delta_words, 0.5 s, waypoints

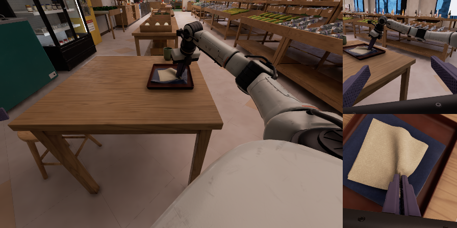R 42 325 730, -16 88 44, 94 0 34, 4. L -298 160 153, 78 10 61, 62 -21 -76, 128. Camera 354, 0 64 77, 100 0 0

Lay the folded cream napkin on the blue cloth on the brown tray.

R right 5 down 5 away 2 tipaway 0 open 39 L right 0
